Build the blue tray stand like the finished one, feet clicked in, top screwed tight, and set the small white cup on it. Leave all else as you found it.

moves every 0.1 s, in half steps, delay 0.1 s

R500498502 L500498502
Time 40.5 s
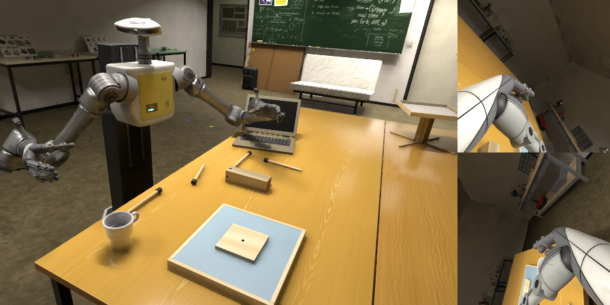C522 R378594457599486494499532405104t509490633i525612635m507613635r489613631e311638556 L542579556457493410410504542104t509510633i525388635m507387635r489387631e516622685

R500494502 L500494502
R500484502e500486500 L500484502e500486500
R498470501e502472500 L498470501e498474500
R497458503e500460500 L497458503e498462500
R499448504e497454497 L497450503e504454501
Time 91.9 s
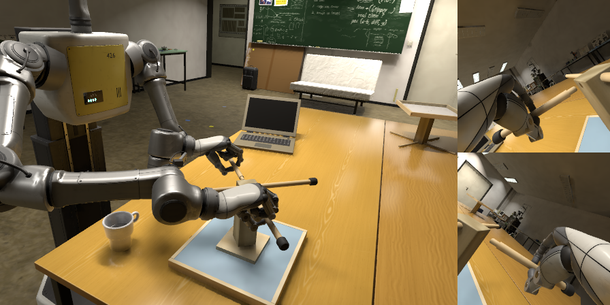C522 R527597392562577518575436516001t518539622i519564623m507549568r489547560e390570379 L510597458563576513427564478001t518461622i519436624m507452568r488454560e454609526

R500496510 L500500508t501490497
R502496511 Lt501490497
Lt501490496
Lt501490496
Lt501490496
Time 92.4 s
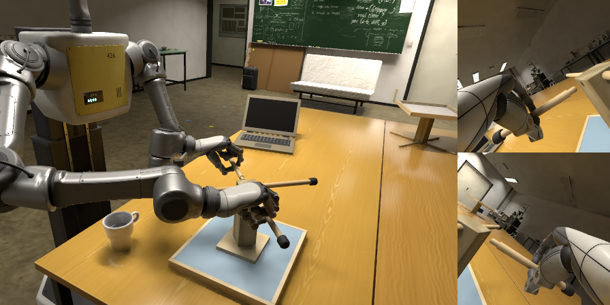C522 R528597393562577518575436516001t518539622i519564623m507549568r489547560e390570380 L510598459563576513427564478001t518461622i519436624m507452568r488454560e454610527

Lt501490497
R495498511498500500500 L499496496500496500500t501490497
R493498521 L501496486502494500500t501490497e510482474
R493498521498500500500 L500496482t501490496e518478476
R495498519 L501498486500498500500t501490496e518482484
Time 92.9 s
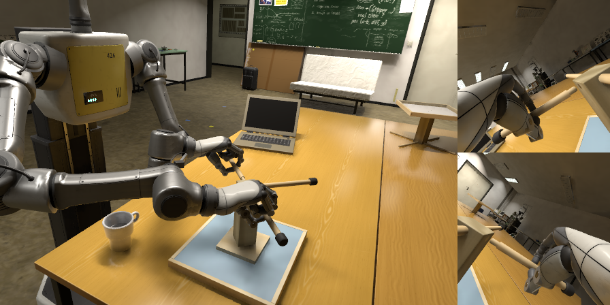C522 R527597395562577517575436517001t518539622i519564623m507549568r489547560e389573381 L510597457563576516427564477001t518461622i519436624m507452568r488454560e455608525

R495496519 L503498488t501490496e517484488
R493498519 L503498488t501490497e517484488
R493496519 L503496486t501490497e515484487
R495498521 L505496487t501490497e514484485
R495500519 L503498488t501490496e511488488
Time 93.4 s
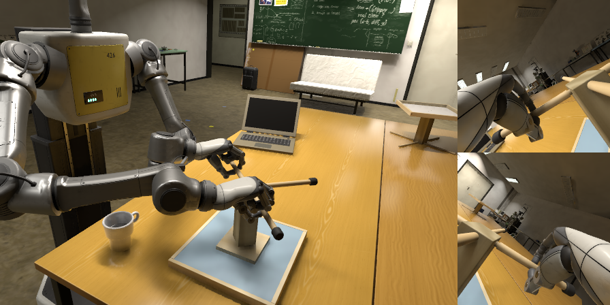C522 R526597399562577517575436517001t518539622i519564623m507549568r489547560e388578383 L511597453563576516428565476001t518461622i519436624m507452568r488454560e459604521

R497498514 L501498494t501490496
Lt501490496
Lt501490496
R499498504 L498498501t501490496
R500496500 L496498507t501490496e490506500
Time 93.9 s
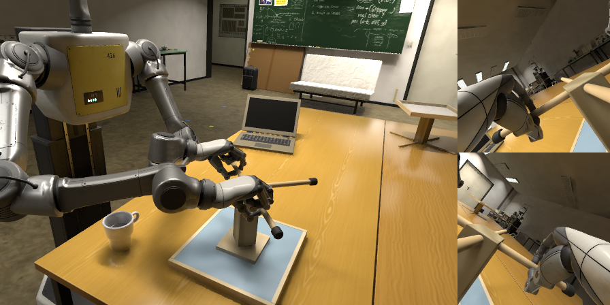C522 R525597401562577517575436517001t518539622i519564624m507549568r489547560e388580384 L512597452563576516427564476001t518461622i519436624m507452568r488454560e461603520

R499496498 Lt501490497i502511495e488506499
Lt501490497
L497498505t500490496
Lt501490496
Rt501509497i501491495 Lt501491497i501510495
Rt500504499i500496498 Lt500496499i500505498
Rt500499500i501500500 Lt500501500i501500500
Ri501500500 Li500499500
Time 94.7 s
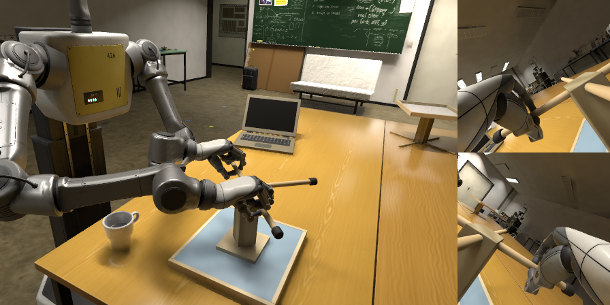C522 R525597400562577517575436517001t518539622i519564624m507549568r489547560e388579384 L511597452563576516427565476001t518461622i519436624m507452568r488454560e459604520

Rt500499500i500501500 L499498506t500501500
R500498502t500499500 Li500500499
Rt500498500i500501500 Lt500502500i500499500
Rt500498500i500502500 Lt499504500i500496500
Rt500498500i500503500
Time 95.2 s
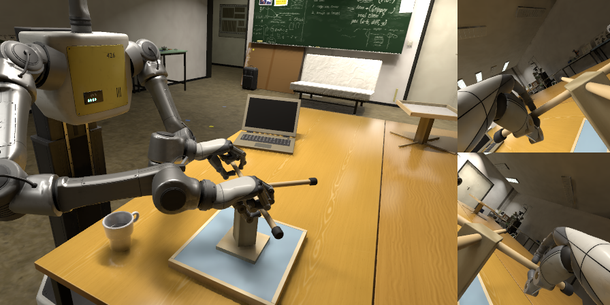C522 R525597400562577517575436517005t517536622i519567624m507549568r489547560e388579384 L511597452563576516427564476005t517464622i520434624m507452568r488454560e459604521

Ri500501500m500500501r500499501 Li500499500m500501503r500501503
Rt500499500m500499506r500498505 Li499501500m500501507r501502506
R493490502498502500500t499496500i499502500r500497507 L483492504498506500500t499504500i498497500m500502508r501503507
R484478500497504497500t499494500i499504500m500500506r500498507 L457484506496514501500t500501500i499500500m500500507r500501506
R480476507495506497500m500500506r500499505 L429490514487534503500m500500505r500500505e460544546
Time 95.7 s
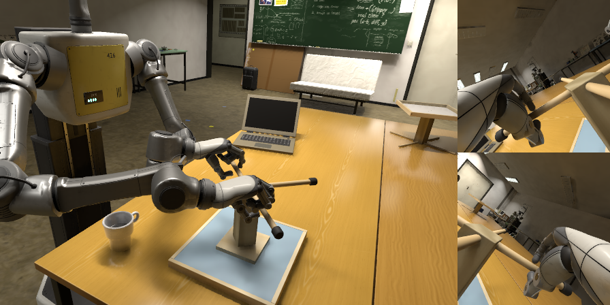C522 R525596400562577516575436517010t517533622i518569624m507548573r489544566e388579384 L509596453563577513427564478011t517468623i518430624m507454575r489457567e459604521

R483482510494512499500m499499506r500500503 L406504523478554505500e446566590
R489488514493516502500r500500502 L405518529471564510500m500500502r500500502e461562622
R493492513492520506500 L419528528470568515500e492540638
R493498511493522511500r500500501 L435538522472568524500e503526645
R491500510497522514500 L449542517472566530500e495516643
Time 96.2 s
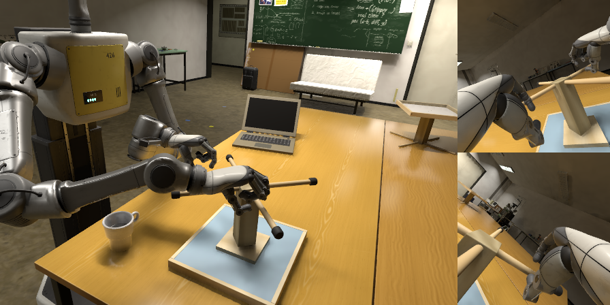C522 R521592401563578505577437512014t516529622i518572624m506547580r489544571e386590392 L488599455553579471417556502009t517468623i518431624m507453580r489456571e451617546

R487496511498522518500 L461544515471564534500e505500643
R485494511499524522500t500501500i500499499 L474548514472562541500
R481492512501524529500t501504500i500495500 L496556516470556546500
R477492511504526536500t501505500i500495500 L518564519469550552500
R471488510506524543500t501505500i500495500 L551570527469532554500
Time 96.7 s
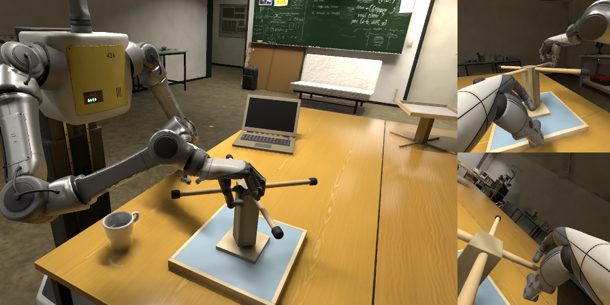C522 R516592403544589492589455493011t516531622i518570624m506547580r489544571e391595399 L478613457493574434415530543009t517468623i518431624m507453580r489456571e454616581

R463488508511520550500t500502500i500497499 L584576536468510556500
R460490505511512548500i500499500 L605574544472482547500
R462496503510506544500t500501500i500498500 L612568547484460533500
R470508503509500533500t500505499i501495498m500501499r500500499 L590556536495456521500e434540474
R481518502507496520500t500501500i500499500m500501500r500499500 L562544517502462511500e440540457
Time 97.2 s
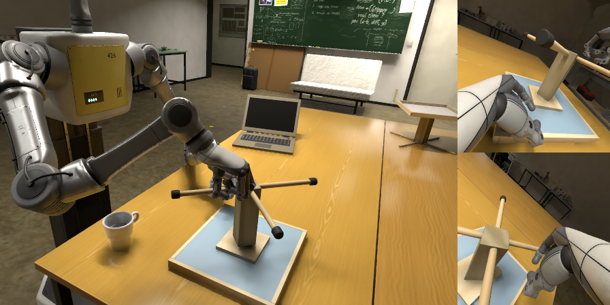C522 R506592404506600497597493478006t517535622i518567624m506546580r489544571e401586396 L500631466474550417405503532009t517468623i518431624m507453580r489456571e454612596

R489526502504496509500r500500501 L534536504503474505500
R494528501m500500501r500500501 L513528499
R498526501 L502520500
R500518502 L501514502
R500508502 L500508502
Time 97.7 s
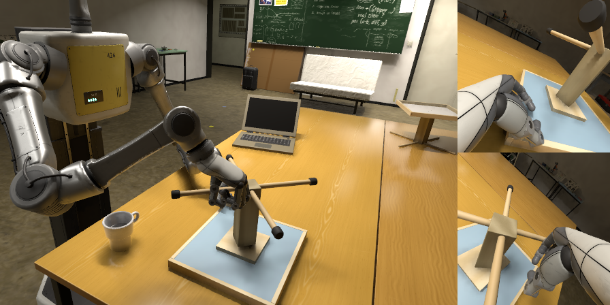C522 R504599404500600500598500480005t517536622i518566624m506547580r489543572e401586396 L507639467484550415402500518009t517468623i518431624m507453580r489456571e444618590

R498502501500500500500 L500502500
hold
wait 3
R498498500
R497498497 L496498499
R497498495
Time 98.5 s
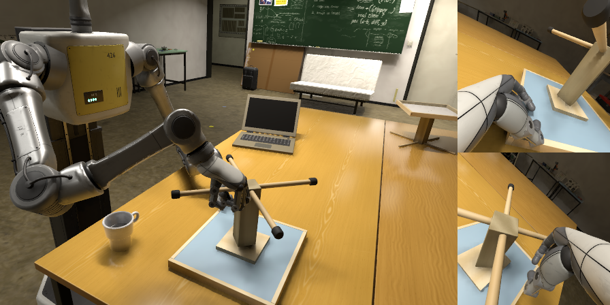C522 R504600404500600500598500480005t517536622i518566624m506547580r489543572e400587397 L507640467484550415402500518009t517468623i518431624m507453580r489456571e443618589

L498498500
hold
hold
R471498526 L499502496511500496500
R446498555 L500506492522500495500
R438498594 L500506490526500496500
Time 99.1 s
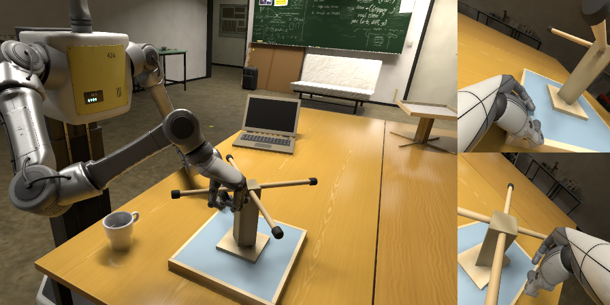C522 R502600406500600500598500480005t517536622i518566624m506547580r489543572e399588397 L507640466485552416402500518009t517468623i518431624m507453580r489456571e444618588

R449498628 L500510492524500495500
R485500649 L501510496515500497500
R528500649 L498512500
R576500631 L500514500
R609500602 L498514500
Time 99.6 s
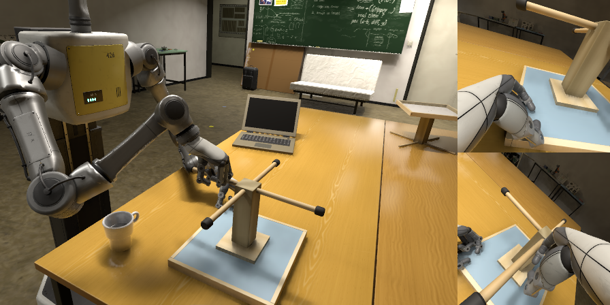C522 R495599437501600500598499480005t517536622i518567624m506547580r489543572e403596409 L507642465487566426402500518009t517468623i518431624m507453580r489456570e449617585

R632500560e601434541 L498514500r501500502
R644498518e596402504
R640496464e577396488
R626496421e557412493 Lt500499500r500501503
R594496383
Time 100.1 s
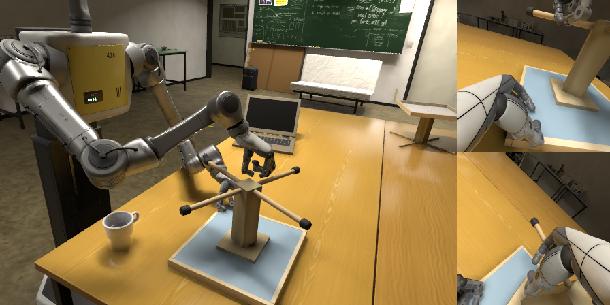C522 R529600449498600499598502480005t517536622i518567624m506547580r489543572e429577418 L508643465487566426402500518010t517468622i518431624m507453580r490456570e449617585

R556498361
R508498348
R464498348 Lr500499503
R419500364
R386500399e395534405
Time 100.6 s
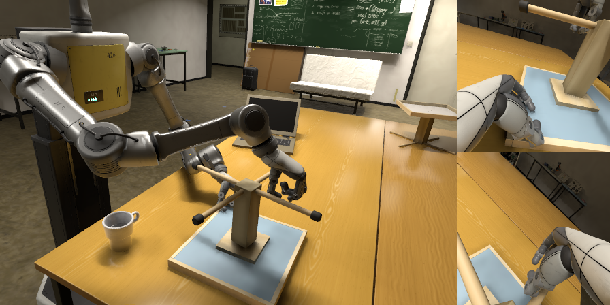C522 R541599419499600500598501480005t517536622i518566624m506547580r489543572e429567408 L508643465487566426402500518009t517468622i518431624m507453580r490457571e449617585

R363500445 Lt500499500
R353498488
R357500538
R374500579 Lr499499503
R411502616
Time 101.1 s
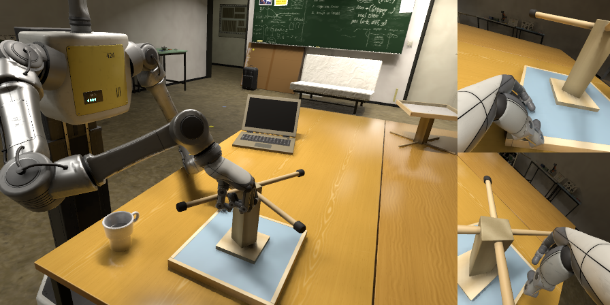C522 R509599403502600499598498480005t517536622i518566624m506547580r489543572e399579389 L507643465487567427402501518009t517467622i518431624m507453580r490457571e449617585

R449502638
R496500647
R540500643e590506569 L499514498
R585500627e611486578 L499514498r501499503
R615498595e613470578
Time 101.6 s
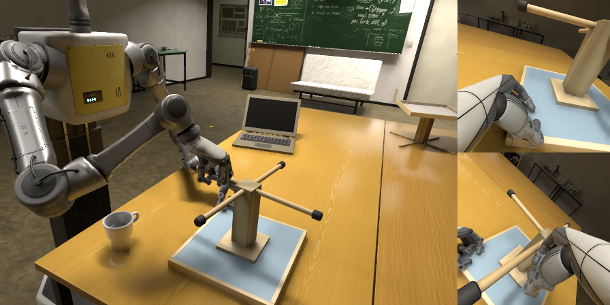C522 R496600438501600500598499480005t517536622i518566624m506547580r489543572e404587400 L507643465487567427402501518009t517467622i518431624m507453580r489457571e449617585

R636498551e603454570
R645498506e587442556 Lr500500504
R638498457e570436535 Lt500500501
R619498415
R585498378
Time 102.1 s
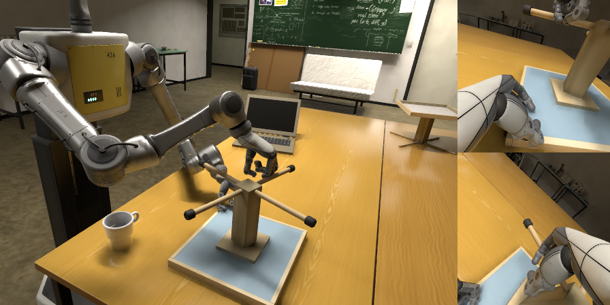C522 R531600448498600499598502480005t517536622i518566624m506547580r489543572e430574416 L508643465487566426402501518009t517467622i518431624m507453580r489457571e449617585

R547498355
R498498345
R455498354 Lr500499503
R411500372e412522405
R380500408e389532404
